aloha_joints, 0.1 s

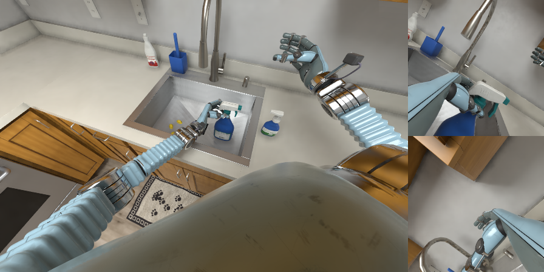R joints -34 49 31 126 16 -15 134, 418 -463 1240, 79 62 0, 62 -79 0, 108, tips 16 22 126, 25 155 128, 7 155 128, -11 156 123, -28 154 104. L joints 43 3 -70 59 35 9 81, 446 -310 972, -39 -87 -29, -90 43 -6, 24, tips 16 -67 129, 24 -109 127, 6 -107 126, -11 -105 123, -28 -106 106. Torso joints 538. Camera 82 -30 1482, 48 -22 -85, -42 -91 0
[0.743, 0.057, -1.227, 1.036, 0.609, 0.153, 1.419, 0.23, 0.016, -0.067, 0.129, 0.024, -0.109, 0.127, 0.006, -0.107, 0.126, -0.011, -0.105, 0.123, -0.028, -0.106, 0.106, -0.597, 0.863, 0.547, 2.197, 0.271, -0.270, 2.345, 1.00, 0.016, 0.022, 0.126, 0.025, 0.155, 0.128, 0.007, 0.155, 0.128, -0.011, 0.156, 0.123, -0.028, 0.154, 0.104, 0.538]

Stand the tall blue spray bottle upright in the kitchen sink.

[0.743, 0.052, -1.237, 1.016, 0.609, 0.168, 1.421, 0.09, 0.019, -0.088, 0.123, 0.023, -0.094, 0.123, 0.006, -0.098, 0.122, -0.011, -0.103, 0.122, -0.028, -0.106, 0.106, -0.598, 0.862, 0.548, 2.198, 0.271, -0.269, 2.345, 1.00, 0.016, 0.022, 0.126, 0.025, 0.154, 0.128, 0.007, 0.155, 0.127, -0.011, 0.156, 0.123, -0.028, 0.156, 0.103, 0.538]
